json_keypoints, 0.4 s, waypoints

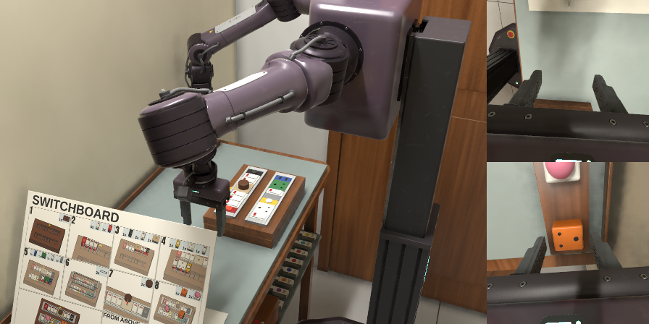R 574 -271 82, 0 0 -100, 100 1 0, 60. L 295 260 180, 0 0 -100, 100 2 0, 70. Base. Camera -171 1081 935, 35 -77 -53, -91 -40 -1
{"right": {"points": [574.8, -271.6, 201.6, 534.5, -271.4, 81.7, 614.4, -270.6, 81.5]}, "left": {"points": [294.9, 259.7, 300.4, 339.4, 260.6, 180.3, 249.7, 259.2, 180.5]}, "base": [0.0, 0.0, 0.000]}

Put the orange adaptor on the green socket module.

{"right": {"points": [575.1, -271.3, 185.7, 535.1, -271.4, 65.7, 615.0, -271.0, 65.6]}, "left": {"points": [294.7, 259.7, 300.5, 339.3, 260.5, 180.4, 249.6, 259.1, 180.6]}}
